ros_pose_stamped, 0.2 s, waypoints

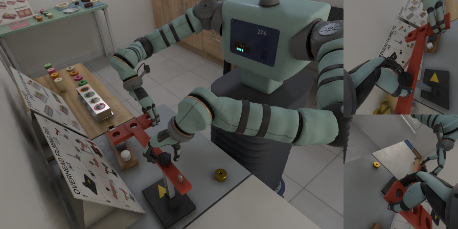R 485 -101 230, 0 0 -100, 13 99 0, 51, tips 13 8 105, 20 71 106, 5 71 105. L 572 91 259, -1 1 -100, -71 71 1, 45, tips 13 -11 104, 20 -68 105, 6 -68 105. Base. Camera 796 450 761, -45 -62 -64, -76 65 -9
right_pose: {position: {x: 0.4850, y: -0.1010, z: 0.2298}, orientation: {x: 0.065, y: 0.998, z: 0.002, w: 0.000}}
right_gripper: {position: 0.0507}
right_thumb: {thumb_x: 0.0129, thumb_y: 0.0076, thumb_z: 0.1047}
right_index: {index_x: 0.0201, index_y: 0.0709, index_z: 0.1056}
right_middle: {middle_x: 0.0053, middle_y: 0.0709, middle_z: 0.1054}
left_pose: {position: {x: 0.5724, y: 0.0908, z: 0.2593}, orientation: {x: 0.384, y: -0.923, z: -0.006, w: 0.003}}
left_gripper: {position: 0.0448}
left_thumb: {thumb_x: 0.0133, thumb_y: -0.0106, thumb_z: 0.1044}
left_index: {index_x: 0.0202, index_y: -0.0677, index_z: 0.1051}
left_middle: {middle_x: 0.0057, middle_y: -0.0683, middle_z: 0.1051}
base: {forward: 0.0000, left: 0.0000, turn_left: 0.000}

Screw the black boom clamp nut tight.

right_pose: {position: {x: 0.4859, y: -0.1022, z: 0.2307}, orientation: {x: 0.065, y: 0.998, z: 0.003, w: 0.001}}
right_gripper: {position: 0.0362}
right_thumb: {thumb_x: 0.0142, thumb_y: 0.0275, thumb_z: 0.1026}
right_index: {index_x: 0.0188, index_y: 0.0606, index_z: 0.1042}
right_middle: {middle_x: 0.0047, middle_y: 0.0595, middle_z: 0.1032}
left_pose: {position: {x: 0.5728, y: 0.0907, z: 0.2593}, orientation: {x: 0.575, y: -0.818, z: -0.001, w: 0.000}}
left_gripper: {position: 0.0443}
left_thumb: {thumb_x: 0.0124, thumb_y: -0.0112, thumb_z: 0.1044}
left_index: {index_x: 0.0202, index_y: -0.0673, index_z: 0.1051}
left_middle: {middle_x: 0.0056, middle_y: -0.0680, middle_z: 0.1050}
base: {forward: 0.0003, left: 0.0007, turn_left: 0.000}
